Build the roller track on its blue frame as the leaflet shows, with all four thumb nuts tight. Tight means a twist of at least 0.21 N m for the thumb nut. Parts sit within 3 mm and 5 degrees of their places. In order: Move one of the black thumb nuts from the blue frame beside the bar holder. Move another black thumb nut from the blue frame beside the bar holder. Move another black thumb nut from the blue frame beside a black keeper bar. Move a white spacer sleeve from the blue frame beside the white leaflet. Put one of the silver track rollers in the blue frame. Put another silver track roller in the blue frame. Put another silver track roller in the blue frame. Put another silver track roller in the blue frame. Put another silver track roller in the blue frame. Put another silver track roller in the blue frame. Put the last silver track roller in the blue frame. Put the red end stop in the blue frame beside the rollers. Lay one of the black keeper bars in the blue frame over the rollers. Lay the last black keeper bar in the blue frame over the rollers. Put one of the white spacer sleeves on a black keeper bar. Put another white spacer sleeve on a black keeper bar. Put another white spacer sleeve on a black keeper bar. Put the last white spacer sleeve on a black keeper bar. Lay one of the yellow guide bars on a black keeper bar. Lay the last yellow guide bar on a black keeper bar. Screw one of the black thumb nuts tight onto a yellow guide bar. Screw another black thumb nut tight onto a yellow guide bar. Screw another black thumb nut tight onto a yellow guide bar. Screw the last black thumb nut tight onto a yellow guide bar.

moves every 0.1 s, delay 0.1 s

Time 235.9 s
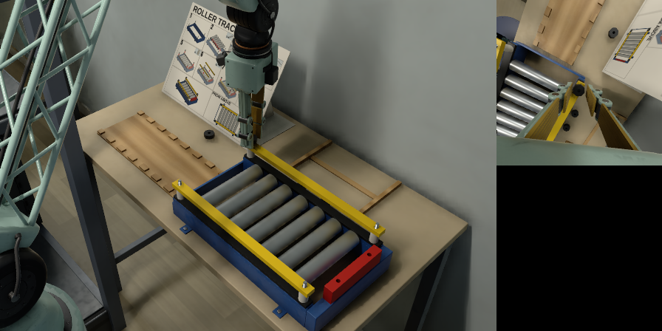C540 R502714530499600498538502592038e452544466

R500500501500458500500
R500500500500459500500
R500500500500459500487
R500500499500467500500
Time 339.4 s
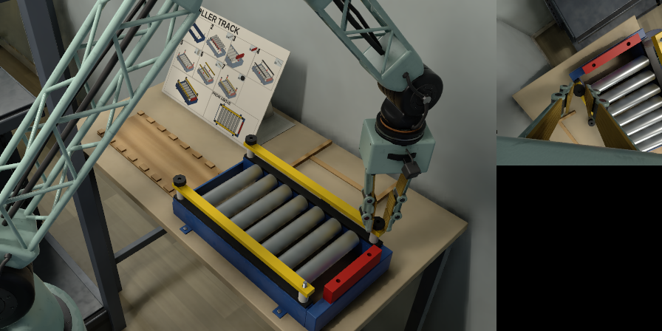C540 R570715456502600500400502509029e489550427

R500500500500541500500
R500500500500541500500
R500501499500541500500
R500501499500537500514
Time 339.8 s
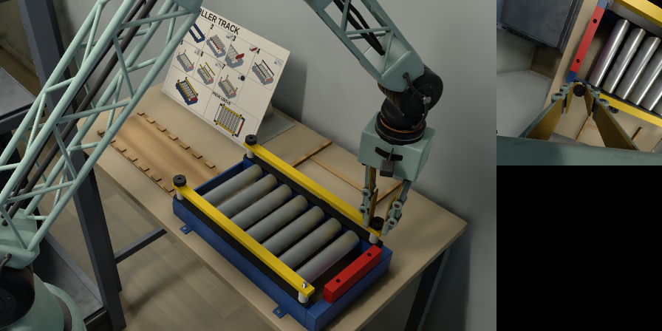C540 R570715456501600499419502558029e489550427

R500501499500524500509
R500501500500512500500
R500500500500504500500
hold
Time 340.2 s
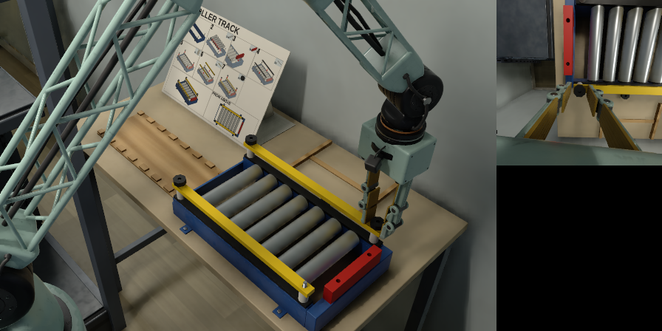C540 R570715456501600499441501581038e489550427

R500500500
hold
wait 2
R500500500500483500500
R500500500500467500500
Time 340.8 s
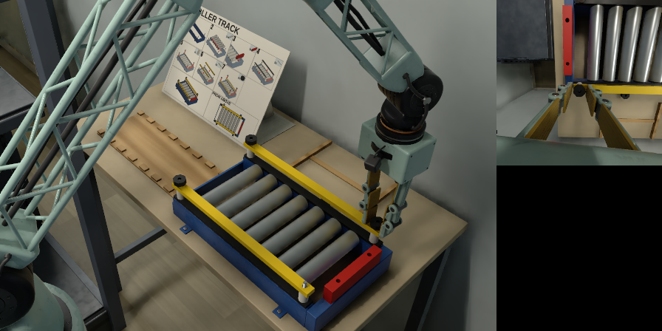C540 R570715456501600499439502579038e489550427

R500500500500459500500
R500500500500459500500
R500500500500459500500
R500500500500459500500
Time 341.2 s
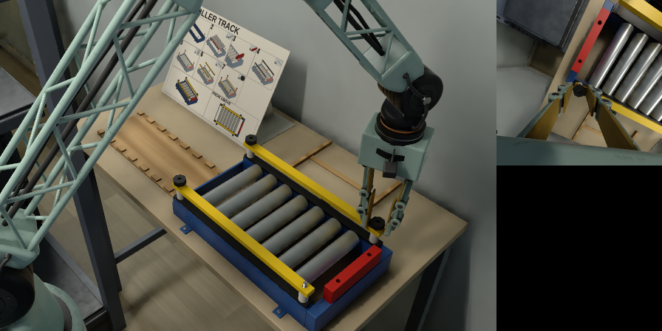C540 R570715456501600500408502539038e489550427

R500500500500459500500
R500500500500459500500
R500500500500458500500
R500500500500459500500
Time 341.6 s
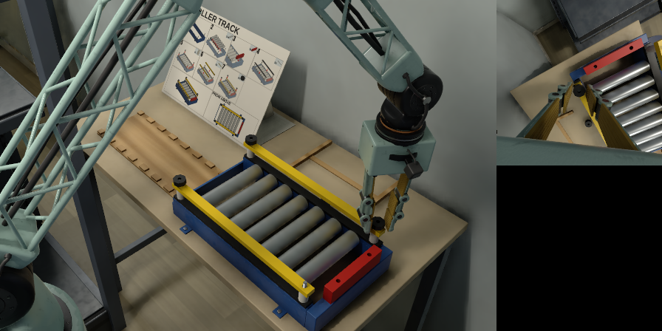C540 R570715456501600501404502473038e489550427

R500500501500459500500
R500500501500459500500
R500500500500459500500
R500500499500459500500
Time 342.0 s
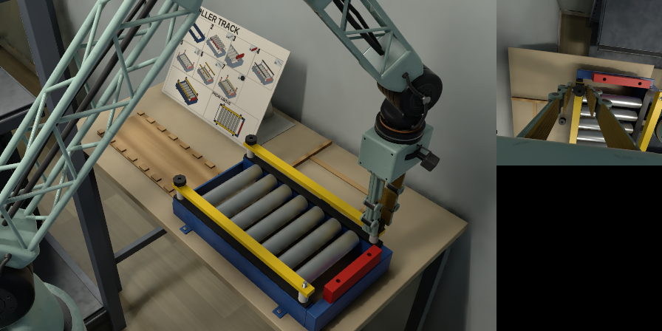C540 R570715457501600501431502428038e489550427

R500500500500459500500
R500500500500459500500
R500500500500459500500
R499500499500459500500
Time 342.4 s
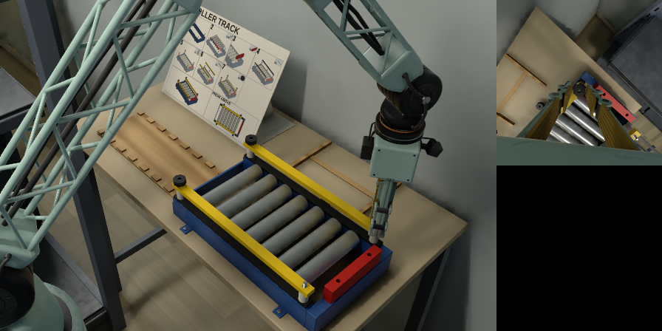C540 R570715457500600502492502400038e489550427

R500500500500459500500
R500500500500459500500
R500500500500459500500
R500500500500459500500
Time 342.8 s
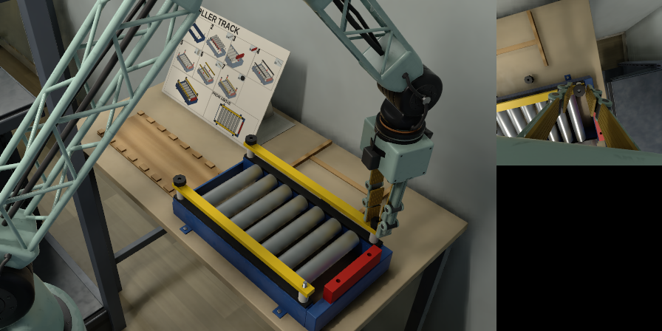C540 R570715457499600502543502410038e489550427

R500500500500459500500
R500500500500459500500
R500500500500459500500
R500500500500459500500
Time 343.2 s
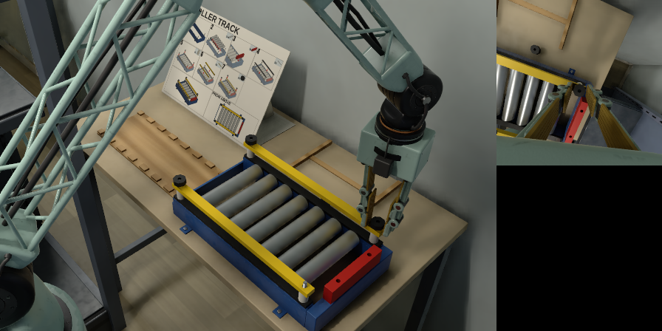C540 R570715457498600501590502457038e489550427

R500501500500459500500
R500501500500459500500
R500501500500459500500
R500500500500459500500
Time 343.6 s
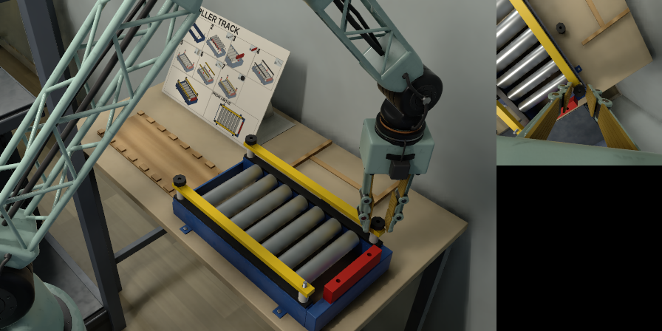C540 R570715457498600500599502515038e489550427

R501500499500460499483
R501500500500470499500
R499500500500483500500
R499500500500494500500
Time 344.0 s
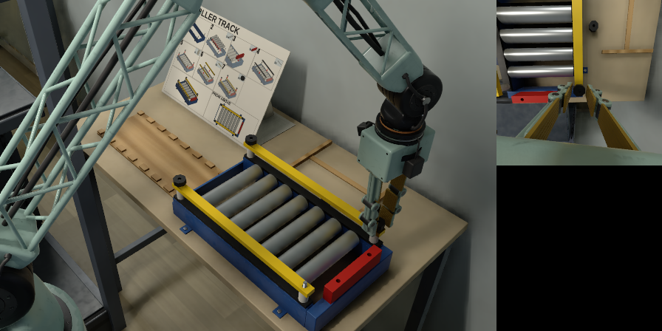C540 R570715456499600499581501559036e489550427

hold
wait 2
R499500500500500500490
hold
hold
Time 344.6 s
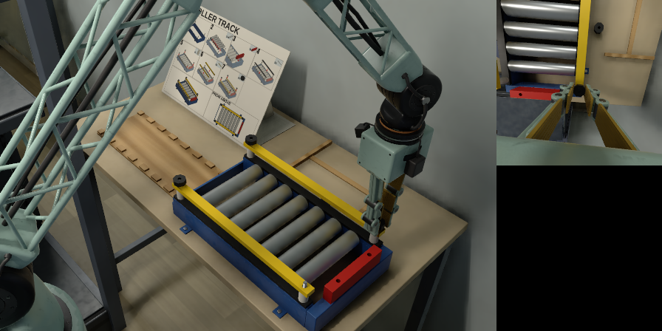C540 R570715456499600499577501563028e489550427

R500500500500517500500
R500500500500534500500
R500500500500541500500
R500500500500541500500
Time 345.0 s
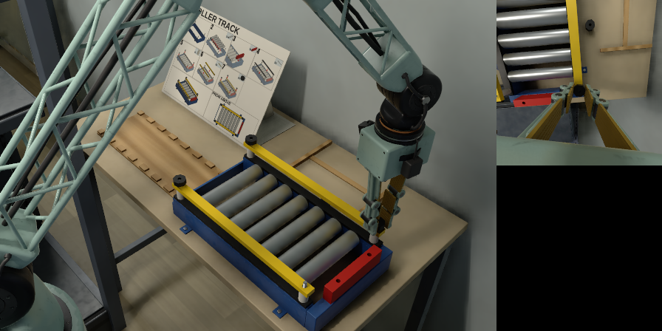C540 R570715456499600499593501536028e489550427

R501500500500542500500
R501500500500542500500
R501500500500541500500
R501500500500539499500
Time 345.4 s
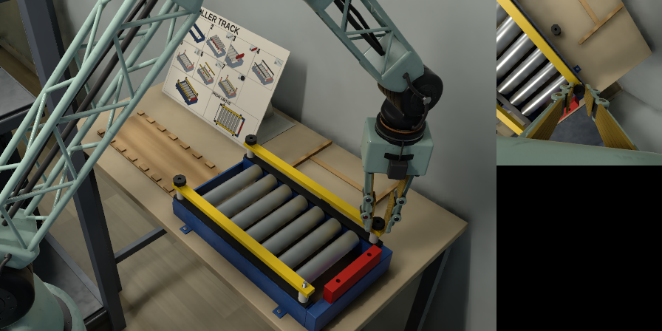C540 R570715456498600500599502485028e489550427

R501500500500529499500
R501500500500519499500
R501500500500514499500
R501500500500514499500
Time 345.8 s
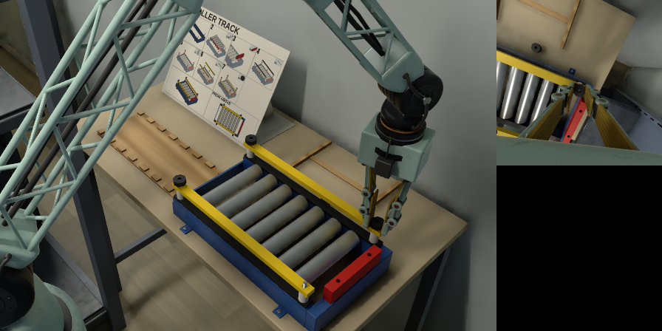C540 R570715457498600501582502443028e489550427

R501500500500514500500
R501500500500514500500
R501500500500515499500
R501500500500515500500
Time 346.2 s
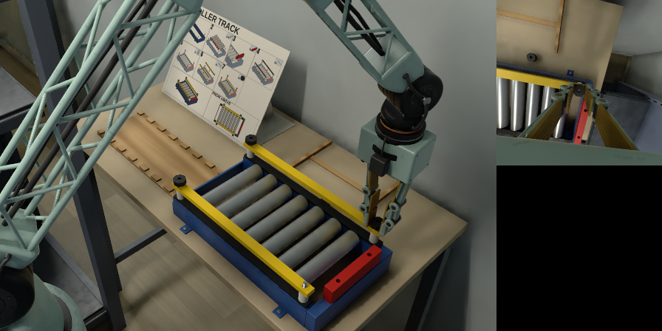C540 R570715457498600501569502428028e489550427

R501500500500514500500
R501500500500514500500
R501500500500514500500
R501500500500515500500
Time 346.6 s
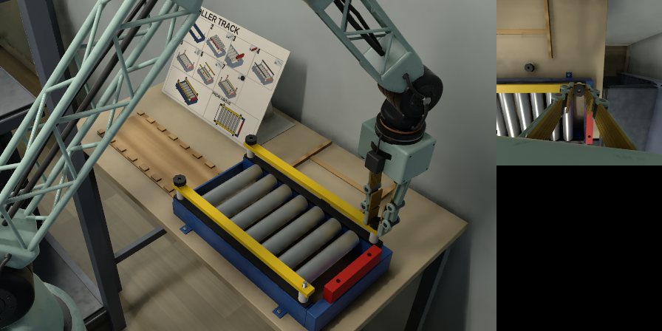C540 R570715457499600502553502415028e489550427

R501500500500515500500
R501500500500515500500
R501500500500514500500
R501500500500514500500
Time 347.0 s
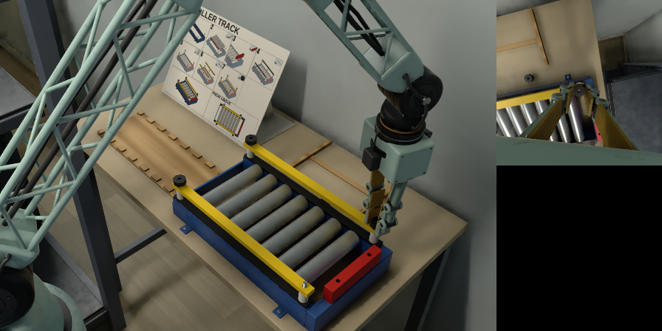C540 R570715457499600502534502406028e489550427

R501500500500515500500
R501500500500515500500
R501500500500515500500
R501500500500515500500
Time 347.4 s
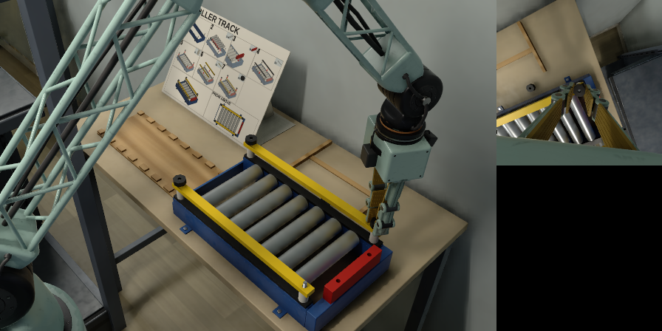C540 R570715457499600502517502401028e489550427

R501500500500515500500
R501500500500515500500
R500500500500497500500
hold
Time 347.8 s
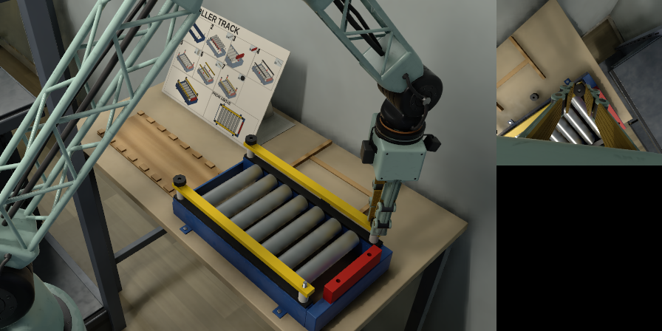C540 R570715457500600502496502400028e489550427

hold
hold
hold
R500500500500505500500
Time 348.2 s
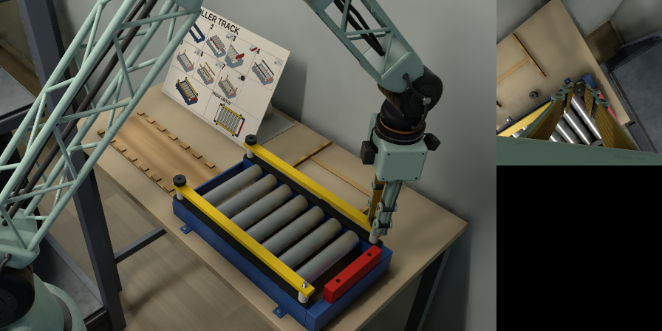C540 R570715457499600502504502400028e489550427

R500500500500511500500
R500500500500510500500
hold
hold
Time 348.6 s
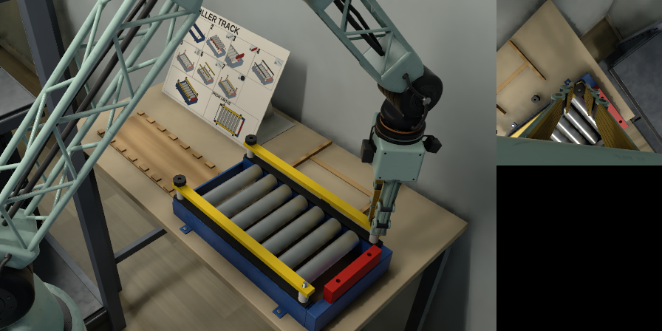C540 R570715457500600502493502400028e489550427

R500500500500504500500
R500501500500506500500
hold
hold
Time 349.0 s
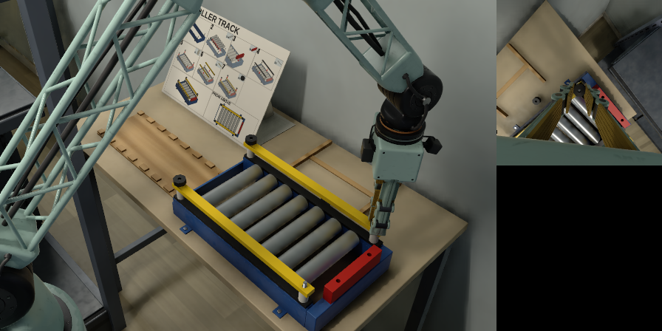C540 R570715457500600502489502401028e489550427

hold
R500500500500504500500
R500500500500506500500
R500500500500505500500
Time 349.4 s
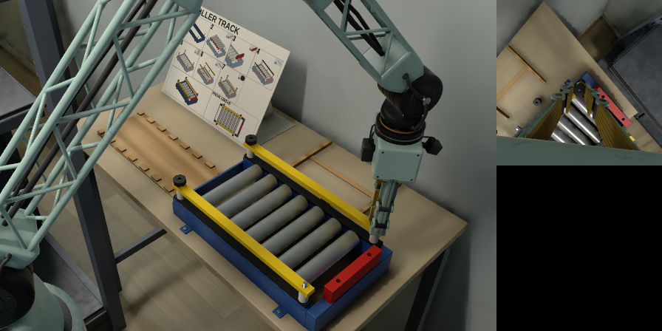C540 R570715457500600502485502401028e489550427

hold
hold
R500500500500501500514
R500500500500501500510
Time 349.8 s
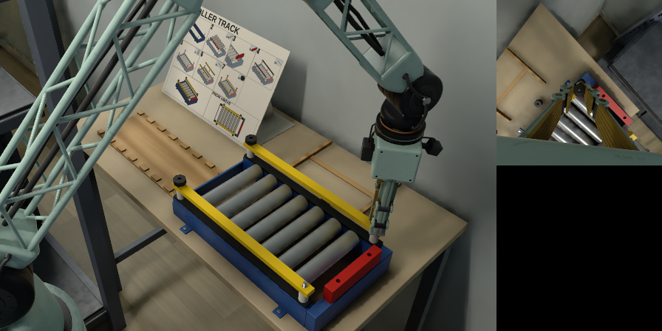C540 R570715457500600502483502401028e489550427

hold
hold
hold
hold
R500501500500483500500
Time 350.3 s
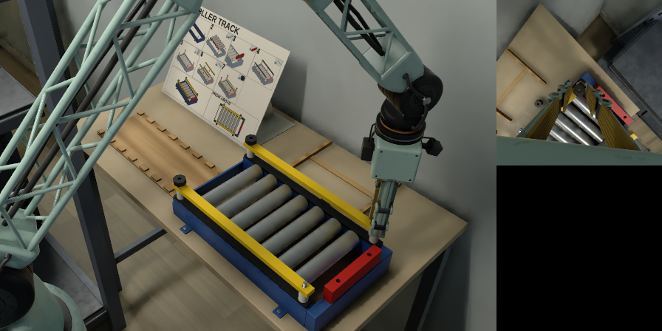C540 R570715457500600502482502402038e489550427

R500501500500466500500
R500501500500459500500
R500500500500459500500
R500500499500459499500
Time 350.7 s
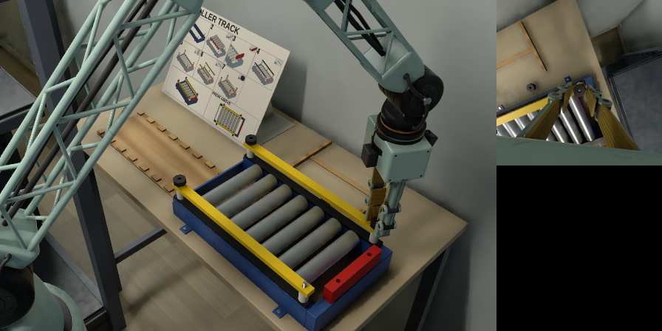C540 R570715457499600502528502404038e489550427

R500500499500458499500
R500500500500459500500
R500500500500459500500
R500499500500459500500
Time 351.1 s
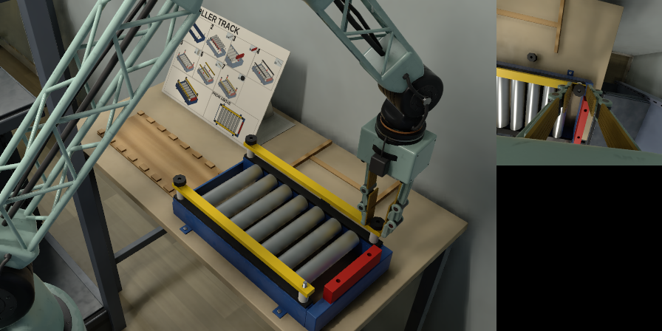C540 R570715457498600501582502443038e489550427

R500499500500459500500
R500499501500459500500
R500500500500459499500
R500499500500459499500
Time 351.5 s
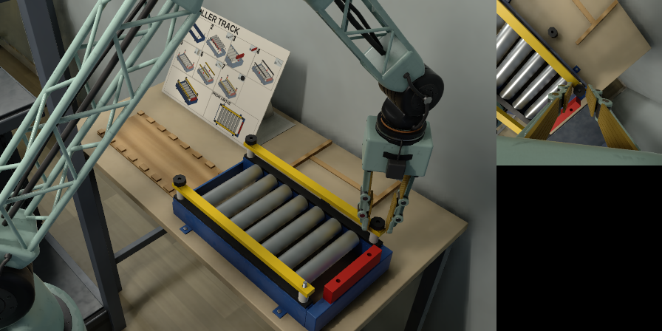C540 R570715456498600500600502500038e489550427

R500500500500459500500
R499500500500459500500
R500500500500465500483
R500499500500478500500
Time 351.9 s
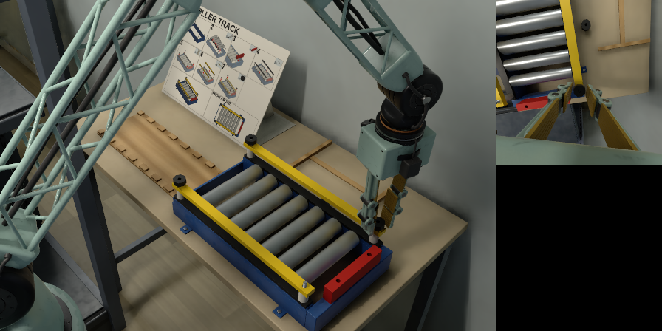C540 R570715456499600499587502550038e489550427

R500500500500490500500
hold
hold
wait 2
R500500499500518500490
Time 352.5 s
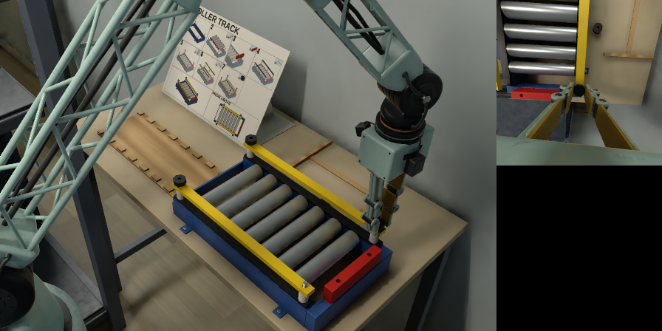C540 R570715456499600499579502562028e488549427

R500500500500535500500
R500500500500543500500
R499500500500543500500
R500500500500542500500
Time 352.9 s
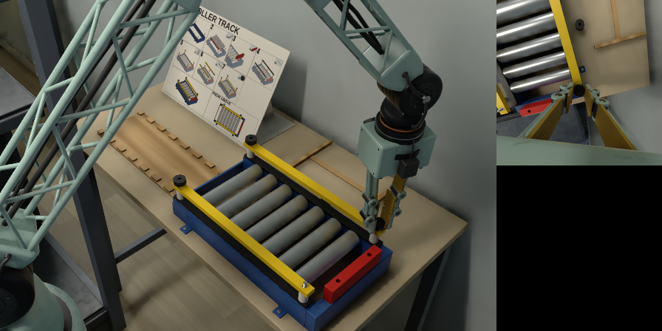C540 R570715457498600499596502526028e488549427

R500499499500536500500
R500499499500530500500
R500500499500527500500
R500500500500526500500
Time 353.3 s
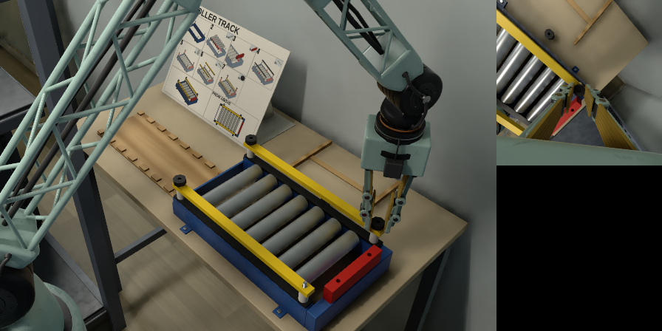C540 R570715457498600500595502469028e488550427

R500500499500526500500
R500500499501526500500
R500500499500526500500
R500500500500526500500
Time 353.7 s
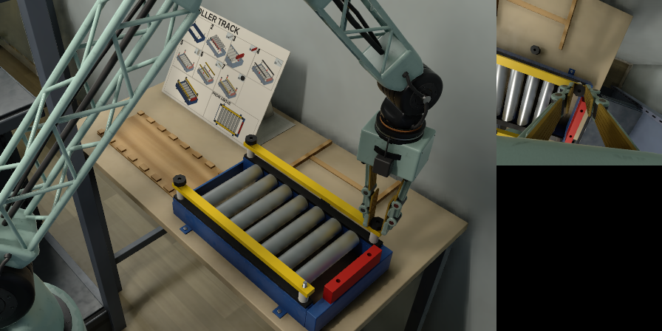C540 R570715457499600501577502436028e488549427

R500500500500527500500
R500500500500526500500
R500499500500520500500
R500500500500496500500
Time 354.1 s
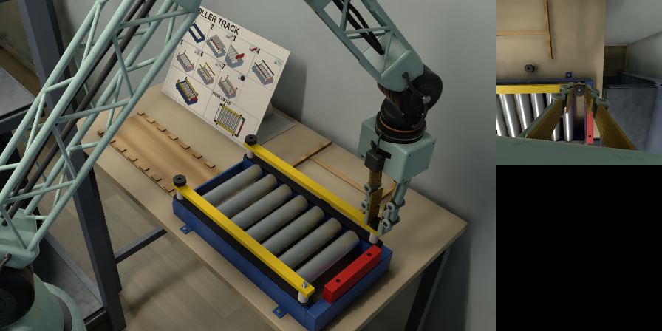C540 R570715457499600501552502415028e488549427

hold
hold
hold
hold
R500500500500505500500
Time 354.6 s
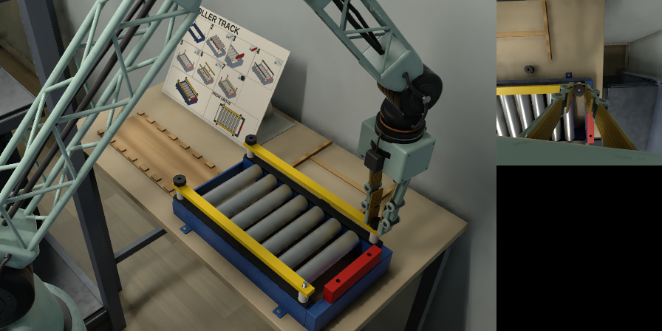C540 R570715457499600501554502416028e488549427

R500500500500511500500
R500500500500510500500
hold
hold
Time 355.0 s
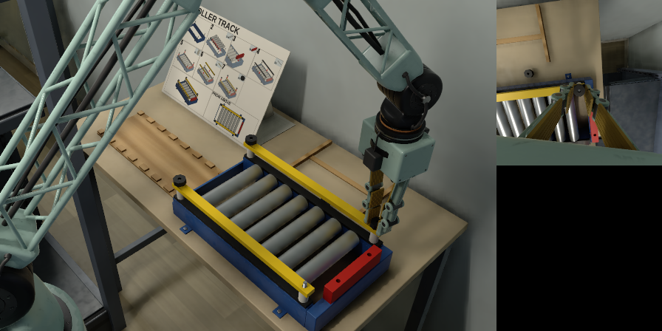C540 R570715457499600501547502412028e488549427

R500500500500502500515
R500500500500502500509
hold
hold
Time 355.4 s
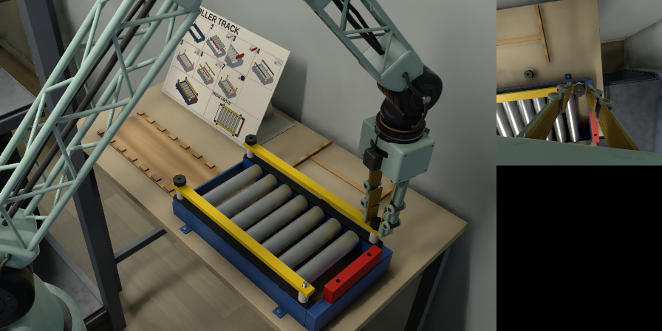C540 R570715457499600501546502411040e489550427

hold
hold
R500493500
R500485500500500500506
R499479502
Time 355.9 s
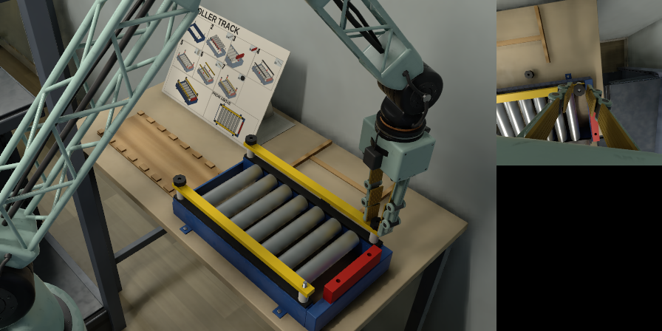C540 R570712457499600501545502411037e487548426

R498482506500499500500
R492488516500496501500
R486495528500494501500
R480503539500491500500
